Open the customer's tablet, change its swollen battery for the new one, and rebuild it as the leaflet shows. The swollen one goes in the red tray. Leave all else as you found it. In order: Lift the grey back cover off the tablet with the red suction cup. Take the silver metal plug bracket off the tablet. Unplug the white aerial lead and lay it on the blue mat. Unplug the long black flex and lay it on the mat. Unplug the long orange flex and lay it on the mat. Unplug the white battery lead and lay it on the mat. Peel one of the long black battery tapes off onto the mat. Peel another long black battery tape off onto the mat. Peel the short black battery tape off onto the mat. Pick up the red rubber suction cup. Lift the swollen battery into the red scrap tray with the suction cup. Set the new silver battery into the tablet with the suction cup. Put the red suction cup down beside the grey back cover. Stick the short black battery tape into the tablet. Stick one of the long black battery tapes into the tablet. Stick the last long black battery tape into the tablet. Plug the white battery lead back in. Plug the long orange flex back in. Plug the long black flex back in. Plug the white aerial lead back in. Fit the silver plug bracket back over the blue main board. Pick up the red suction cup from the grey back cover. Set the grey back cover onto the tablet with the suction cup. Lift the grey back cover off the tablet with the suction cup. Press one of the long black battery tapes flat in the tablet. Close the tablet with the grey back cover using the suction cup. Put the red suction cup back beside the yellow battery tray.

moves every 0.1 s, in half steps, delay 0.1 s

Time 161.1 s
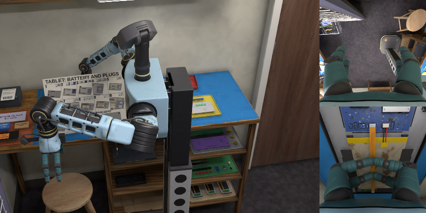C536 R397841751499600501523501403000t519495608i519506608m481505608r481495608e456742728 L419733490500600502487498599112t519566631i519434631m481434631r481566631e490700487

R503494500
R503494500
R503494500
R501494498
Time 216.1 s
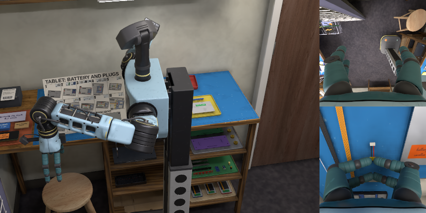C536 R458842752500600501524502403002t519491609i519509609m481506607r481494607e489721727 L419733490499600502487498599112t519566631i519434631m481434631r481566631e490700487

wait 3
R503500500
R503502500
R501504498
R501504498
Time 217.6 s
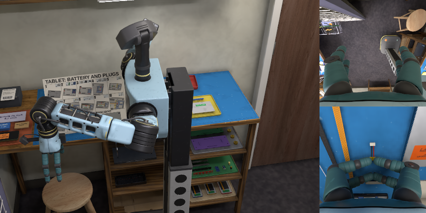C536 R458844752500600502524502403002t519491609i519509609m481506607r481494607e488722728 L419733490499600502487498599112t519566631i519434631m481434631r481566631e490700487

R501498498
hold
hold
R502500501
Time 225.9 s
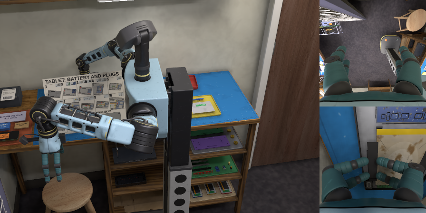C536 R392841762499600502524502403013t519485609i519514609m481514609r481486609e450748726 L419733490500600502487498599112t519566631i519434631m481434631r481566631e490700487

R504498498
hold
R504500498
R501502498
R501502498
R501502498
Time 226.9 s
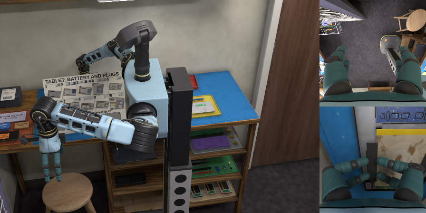C536 R392841762499600502524502403013t519485609i519514609m481514609r481486609e450748726 L419733490500600502487498599112t519566631i519434631m481434631r481566631e490700487

R503502500
R503502500
R501502498
hold
R503498500
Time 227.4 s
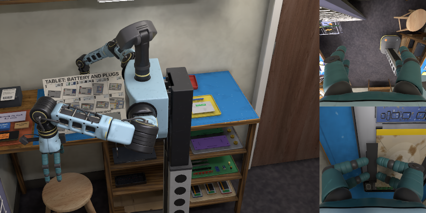C536 R392842762499600502524502403013t519485609i519514609m481514609r481486609e449748725 L419733490500600502487498599112t519566631i519434631m481434631r481566631e490700487

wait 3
R501498498r500499500
hold
hold
R501500498
hold
R503502500
R503502500
hold
Rr500500501
Rt500501501i500501501
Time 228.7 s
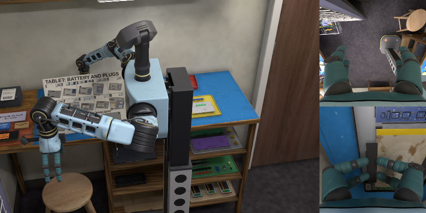C536 R392842762499600502524502403012t519486609i519514609m481514609r481486609e449749725 L419733490500600502487498599112t519566631i519434631m481434631r481566631e490700487

Rm500501501r500501501
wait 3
Rt500505500i500495500m500495500r500505500
hold
Rt500501500i500495500m500495500r500503500
Rt500502498i500497498m500497498r500503498
Rt500505496i500493494m500493494r500508494
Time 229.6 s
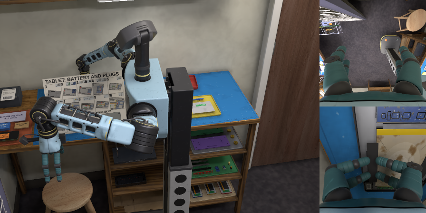C536 R392842762499600502524502403009t519487609i519513610m481513610r481487610e449748725 L419733489499600502487498599112t519566631i519434631m481434631r481566631e490700487

R501502498t500508494i500489491m500489491r500512491
Rt500509493i500488490m500488490r500513490
Rt500507495
Rt500504499i500493496m500491495r500509495
Rm500494497
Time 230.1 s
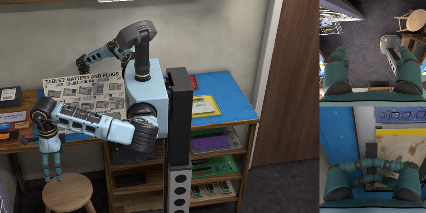C536 R392842762499600502524502403000t519494604i519505604m481506604r481495604e449749725 L419733490500600502487498599112t519566631i519434631m481434631r481566631e490700487

hold
Rt500504498i500493496m500493496r500507496
Rm500492496r500508496
Ri500492495m500492495r500508495
Rt500505498
Rm500491494
R501496498
Rt500505497i500492494r500509494
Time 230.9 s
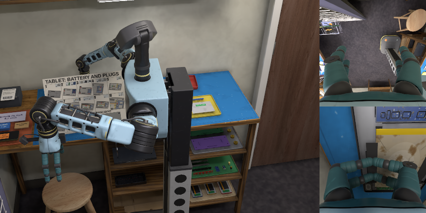C536 R392842762499600502524502403000t519495607i519505607m481506607r481495607e449749725 L419733490500600502487498599112t519566631i519434631m481434631r481566631e490700487

R503494500i500491494
R503494500
R503494500t500506496
R501494498m500491493
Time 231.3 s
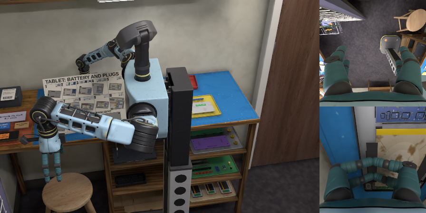C536 R392841762499600502524502403000t519495607i519505607m481506607r481495607e450748726 L419733490500600502487498599112t519566631i519434631m481434631r481566631e490700487

hold
R501496498i500491493
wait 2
R501498498
R495498496t500504497i500493494m500493494r500507494
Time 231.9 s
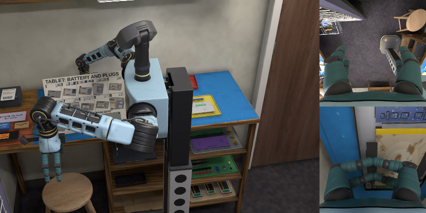C536 R392841762499600502524502403000t519495607i519505607m481506607r481495607e450748726 L419733490500600502487498599112t519566631i519434631m481434631r481566631e490700487

R489498495501500498500t500498499i500500498m500500498r500500498
R484498495501500496500t500492501i500508501m500507501r500492501
R482498497t500491502i500510502m500509502r500490502
R481498496501500496500
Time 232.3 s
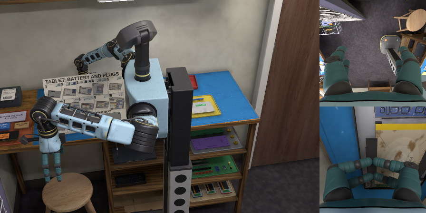C536 R389841762501600502524501403009t519487608i519512608m481512608r481488608e447750724 L419733490500600502487498599112t519566631i519434631m481434631r481566631e490700487

R481498496
R482498494502500497500
R484498495
R488498496501500498500
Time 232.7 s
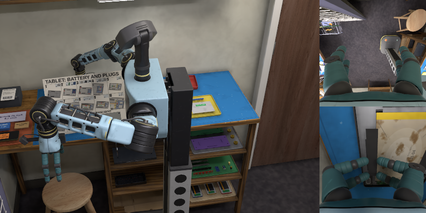C536 R386841761503600502524502403014t519485609i519515609m481515609r481485609e443752722 L419733490500600502487498599112t519566631i519434631m481434631r481566631e490700487

hold
hold
R503498500
hold
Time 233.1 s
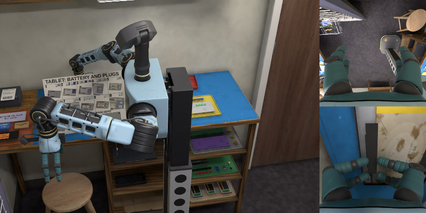C536 R385841761503600502524502403014t519485609i519515609m481515609r481485609e442752721 L419733490500600502487498599112t519566631i519434631m481434631r481566631e490700487

hold
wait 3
R503500500
R503502500
R503504500
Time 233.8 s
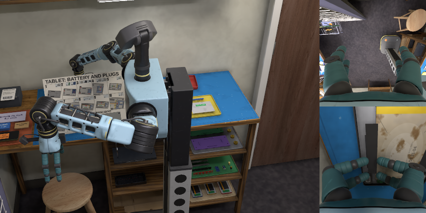C536 R385841761503600503524502403014t519485609i519515609m481515609r481485609e442752722 L419733490500600502487498599112t519566631i519434631m481434631r481566631e490700487

hold
R503502500
R501502498
R501502498
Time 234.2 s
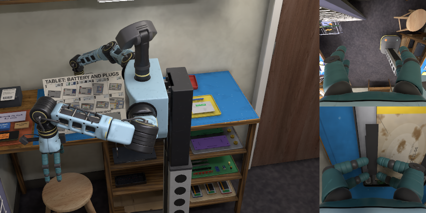C536 R385842761503600503524502403014t519485609i519515609m481515609r481485609e442753721 L419733490500600502487498599112t519566631i519434631m481434631r481566631e490700487

R501502498
hold
R502502501
R503498500m500501501
hold
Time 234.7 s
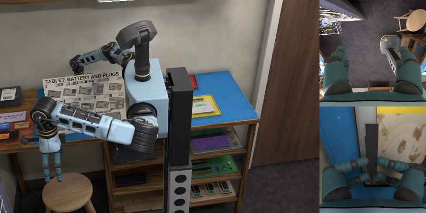C536 R385842761503600503524502403014t519485609i519515609m481514608r481485609e442753721 L419733489500600502487498599112t519566631i519434631m481434631r481566631e490700487

R501498498m500502501
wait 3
Rm500501501
R503500500
hold
hold
Rm500501502
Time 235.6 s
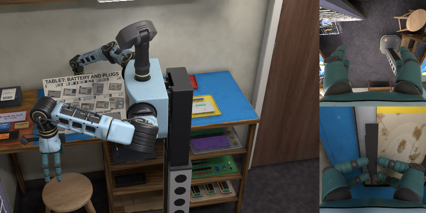C536 R385842761503600502524502403014t519485609i519515609m481515609r481485609e442753721 L419733489499600502487498599112t519566631i519434631m481434631r481566631e490700487

hold
hold
R503502500
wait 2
Rt500505500i500495500m500496501r500505500
Rm500495500
R502500501t500505500i500495500r500505500
Rt500505500i500495500m500499500r500499500
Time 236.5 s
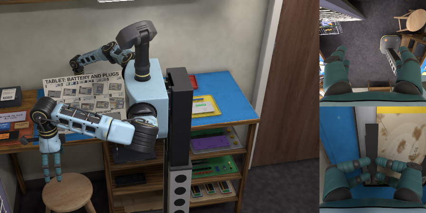C536 R385842761503600503524502403005t519490609i519511609m481513609r481487610e442753721 L419733489500600502487498599112t519566631i519434631m481434631r481566631e490700487

Rt500505500i500495500m500500499
Rt500505500i500495500
Rt500500499i500499499m500498499r500503499
Rt500501498i500498497m500495498r500505497
Rt500502497i500496496m500494497r500507496
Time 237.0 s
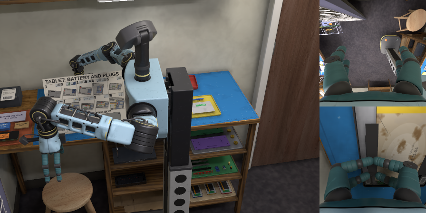C536 R385842761503600503524502403000t519494608i519507608m481513609r481487609e442753721 L419733490500600502487498599112t519566631i519434631m481434631r481566631e490700487

hold
R503502500
hold
hold
R501500498
hold
hold
R503502500
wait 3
R503500500
Rt500503497i500494495m500491494r500510493
Rt500505496i500492493m500488492r500512492
hold
R503498500
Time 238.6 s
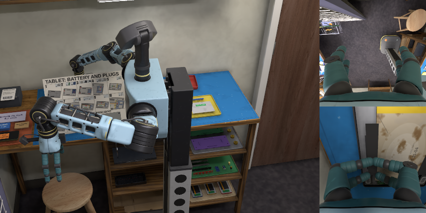C536 R385842761503600503524502403000t519495607i519506607m481512609r481487609e442753721 L419733490500600502487498599112t519566631i519434631m481434631r481566631e490700487

Ri500493495
hold
Rr500512491
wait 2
R501498498
hold
R501496498
R501494498
Ri500492494r500512491
R501492498
hold
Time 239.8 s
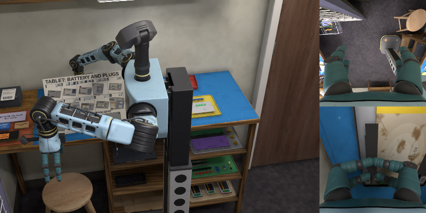C536 R385842761503600503524502403000t519495607i519505607m481512609r481487609e442753721 L419733490500600502487498599112t519566631i519434631m481434631r481566631e490700487

hold
R502494501
hold
hold
R501496498
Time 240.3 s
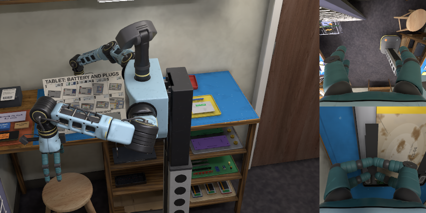C536 R385841761503600503524502403000t519495607i519505607m481512609r481488609e442752721 L419733490500600502487498599112t519566631i519434631m481434631r481566631e490700487

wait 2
R501498498
hold
R503500500
R503500500
R503502500
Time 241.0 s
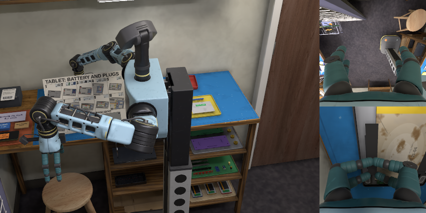C536 R385841761503600502524502403000t519495607i519505607m481512609r481488609e442753721 L419733490500600502487498599112t519566631i519434631m481434631r481566631e490700487

Rr500512491
R502500497
R502502497
hold
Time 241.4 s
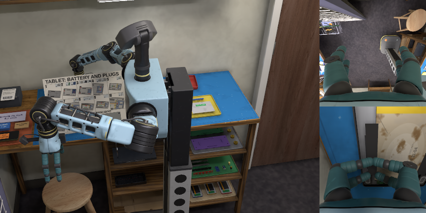C536 R385842761503600503524502403000t519495607i519505607m481512609r481488609e442753721 L419733490500600502487498599112t519566631i519434631m481434631r481566631e490700487

hold
hold
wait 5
R503500500503500500500
hold
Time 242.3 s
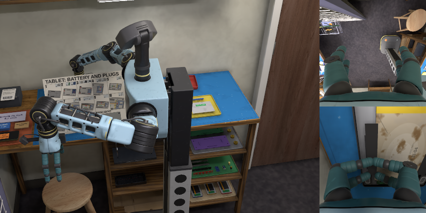C536 R385842761503600503524502403000t519495607i519505607m481512609r481488609e442753721 L419733490500600502487498599112t519566631i519434631m481434631r481566631e490700487

hold
R503502500504500501500
hold
R503500500504500501500
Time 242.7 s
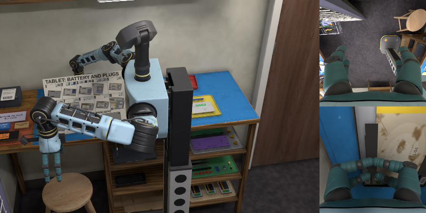C536 R385842761503600504524504403000t519495607i519505607m481511609r481487609e443752722 L419733490500600502487498599112t519566631i519434631m481434631r481566631e490700487

R503500500504500501500
hold
R503500500504500501500
hold
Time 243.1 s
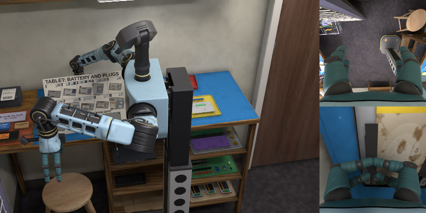C536 R385842761502600507524506403000t519495607i519505607m481511608r481487610e444752722 L419733490500600502487498599112t519566631i519434631m481434631r481566631e490700487

R503500500504500501500
R503500500504500501500
R503500500504500501500
R503500500504500501500
